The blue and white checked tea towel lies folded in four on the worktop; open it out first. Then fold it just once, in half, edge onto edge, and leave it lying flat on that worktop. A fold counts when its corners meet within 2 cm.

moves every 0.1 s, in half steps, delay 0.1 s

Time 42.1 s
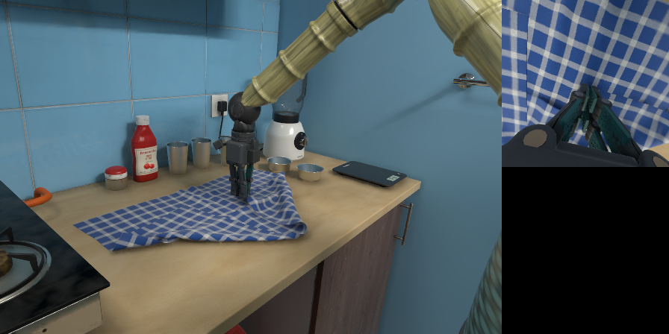C518 R500594478500600500558500582003e581459431

R508466500
hold
hold
hold
hold
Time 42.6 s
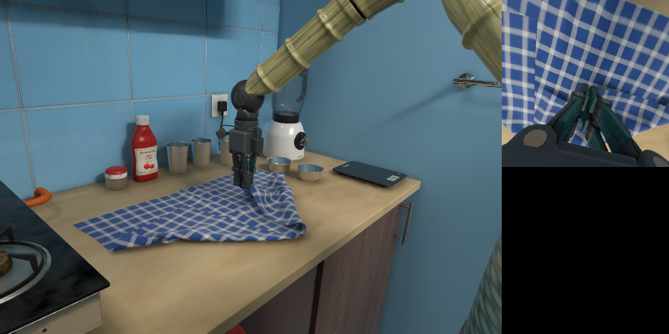C518 R501590478500600500558500582003e583457430

hold
R506484500500508500500
R514466500500518500500
R524448499500528500500
R532440499498534498500
R540440501498536498500e533460469
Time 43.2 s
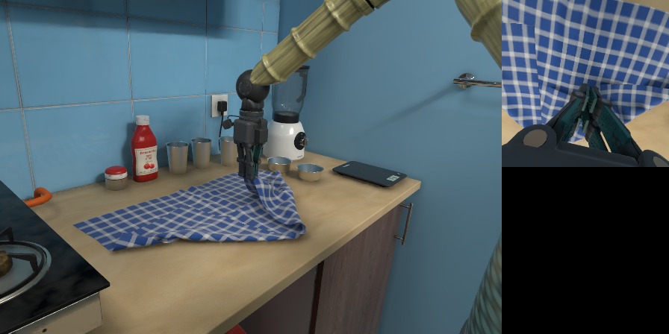C518 R505582478500600500570500572003e585453426

R548444500500538500500e539460467
R558448500500538500500
R566454500500536498500
R572464502500536498500
R578472503500538498500
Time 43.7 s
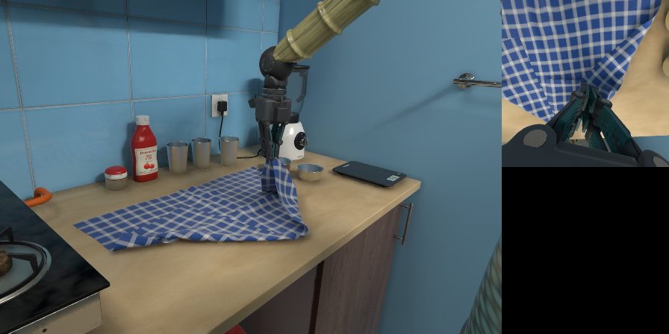C518 R520568478500600500590500544003e596442417

R584482501500538500500
R586490501500536500500
R586500501500536498500
R586508503500538498500
R586518503498538498500
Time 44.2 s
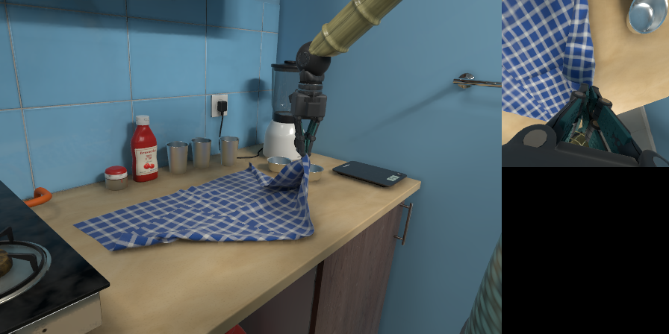C518 R545565479500600500600500506003e607433406

R588524503498536498500e526492491
R584534503500536498500e520496495
R580542501500538498500e508498500
R574550500500538498500
R568556502502536500500
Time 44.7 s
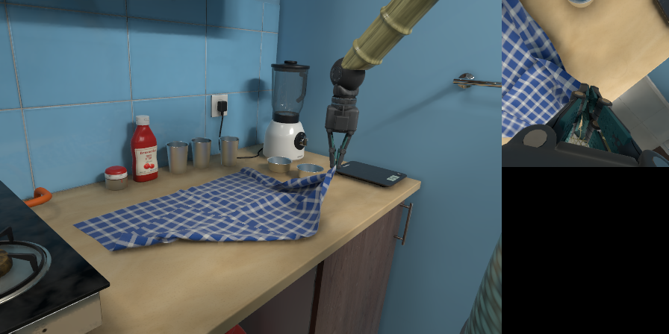C518 R568575479500600499596500471003e612433406

R560562502502536500500
R554566500500536498500
R544570501500538498500
R534570501500536500500
R524556501500528500500
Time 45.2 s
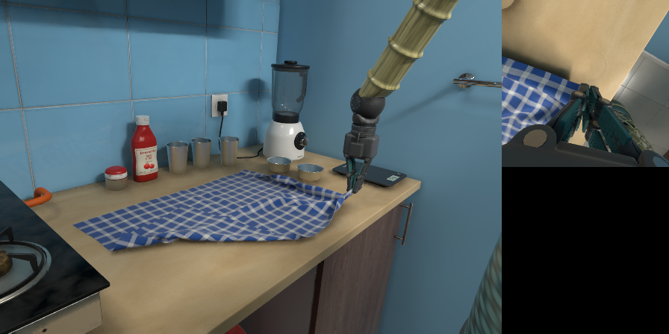C518 R581594479500600499580500441003e607438414

R516538499500520498519
R506516498
R500504496502502500500
R500498498
hold
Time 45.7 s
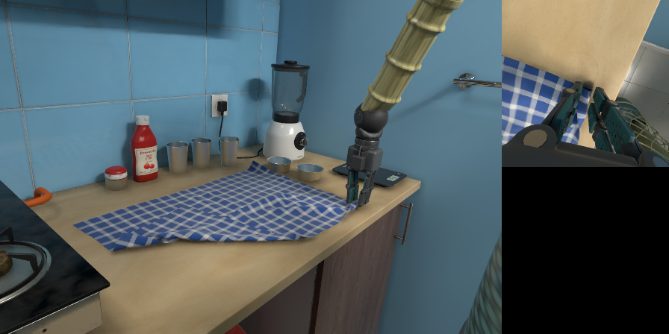C518 R583599479500600500575500434022e604440417

hold
hold
hold
R506498494
R514498488
R521496481
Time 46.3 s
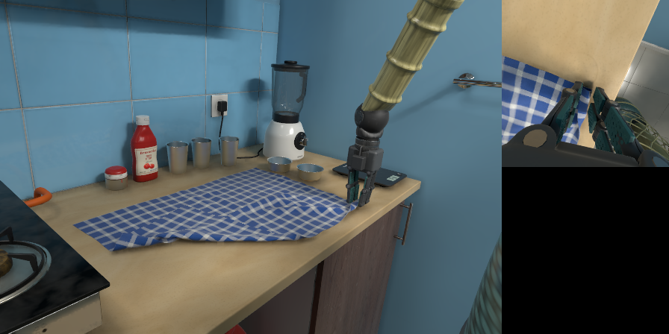C518 R584599479500600500575500434022e604440416

R525492477
R525470477
R519446479e530468453
R501428482500496500500e526464443
R480426489500490500500e514468446
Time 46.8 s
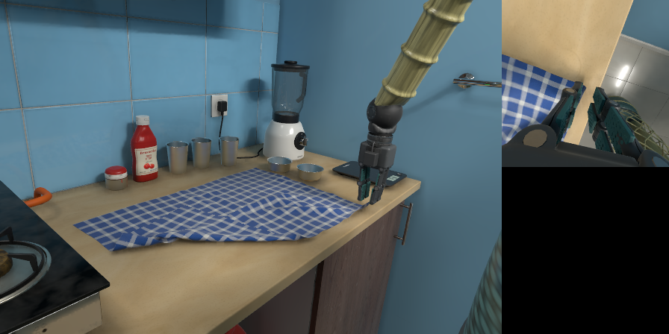C518 R590593474500600500575500434022e610434409

R450452492498480498500e495484468
R426484492498470498503
R414504493498464500500
R410508493500462500500
R410506491500464500500
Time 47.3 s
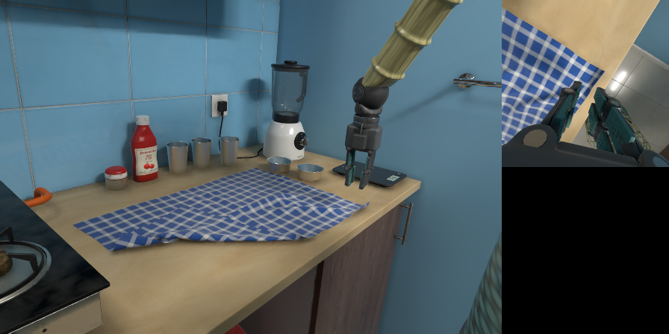C518 R573583471500600500589499454025e606432404

R408506489500464502500
R408508491500464502500
R410508491500464502500
R408508491500464502500
R408508491500462502503e473522527
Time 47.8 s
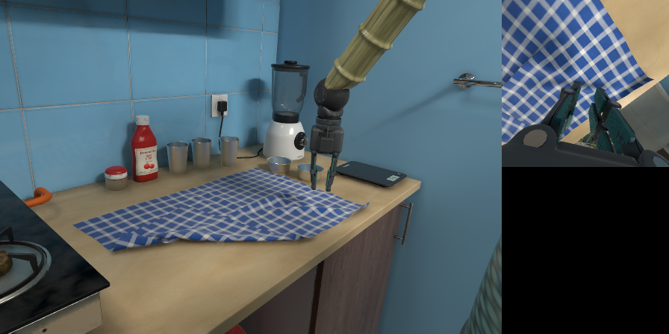C518 R551585469501600500599499483025e598435407

R410506493500462502500e473524527
R410506493500464502500e469524525
R410506491500464502500e465526523
R410508489500464500500e463528523
R410508491500464502500e463530521
